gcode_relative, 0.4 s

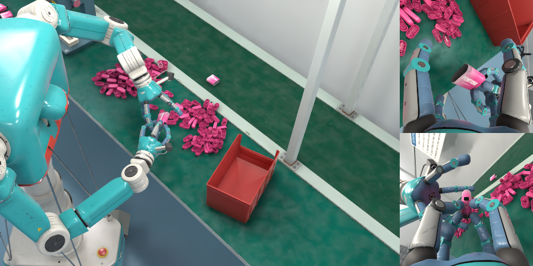R 423 87 160, 28 96 4, -15 9 -98, 18, tips 0 -14 121, 16 0 122, 0 17 123, -17 0 123. L 429 123 165, 47 -37 -80, 79 -24 57, 126, tips 0 73 123, 73 0 123, 0 -72 123, -72 0 123. Camera 539 -938 1376, 1 64 -77, 100 2 3

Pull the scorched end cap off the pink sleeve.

T1 G91 G1 X0.0 Y0.0 Z0.0 A0.0 B0.0 C0.0 S2.8
T2 G91 G1 X0.0 Y2.2 Z-0.6 A-13.0 B3.0 C-9.5 S126.1
